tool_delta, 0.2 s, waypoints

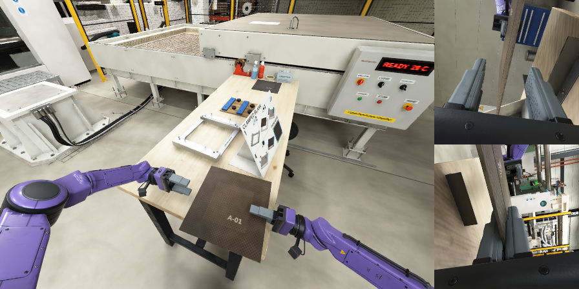R 123 540 261, -94 1 35, -1 -100 0, 7. L -116 538 353, 93 0 -36, 0 100 0, 50. Base. Camera 670, 0 67 74, 100 0 0

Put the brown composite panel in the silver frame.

R500501500499500500498 L501501508501499500494
